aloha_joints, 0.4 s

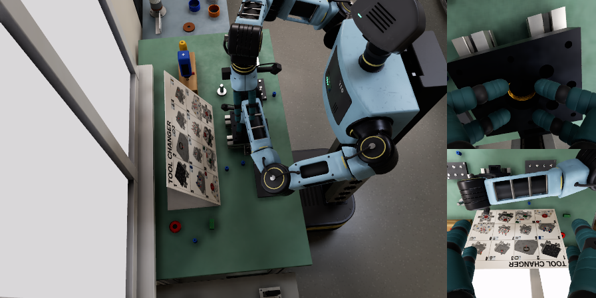R joints 115 -2 -71 66 108 -115 -14, 408 55 1284, 0 0 -100, 0 100 0, 112, tips 19 -66 131, 19 66 131, -19 66 131, -19 -66 131. L joints 60 7 -82 94 -120 96 -21, 374 -55 903, 0 0 -100, -25 -97 0, 23, tips 19 20 109, 19 -20 108, -19 -20 109, -19 20 108. Torso joints 755. Base. Camera 482 577 2106, -1 -41 -91, -100 8 -2
[1.045, 0.124, -1.424, 1.638, -2.089, 1.673, -0.373, 0.21, 0.019, 0.020, 0.109, 0.019, -0.020, 0.108, -0.019, -0.020, 0.109, -0.019, 0.020, 0.108, 2.013, -0.030, -1.246, 1.154, 1.883, -2.012, -0.244, 1.00, 0.019, -0.066, 0.131, 0.019, 0.066, 0.131, -0.019, 0.066, 0.131, -0.019, -0.066, 0.131, 0.755, 0.000, 0.000, 0.000]

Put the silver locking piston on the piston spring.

[1.061, 0.122, -1.409, 1.651, -2.072, 1.696, -0.365, 0.23, 0.019, 0.021, 0.109, 0.019, -0.021, 0.109, -0.019, -0.021, 0.109, -0.019, 0.021, 0.109, 2.013, -0.029, -1.246, 1.154, 1.883, -2.012, -0.243, 1.00, 0.019, -0.066, 0.131, 0.019, 0.066, 0.131, -0.019, 0.066, 0.131, -0.019, -0.066, 0.131, 0.755, 0.000, 0.000, 0.000]
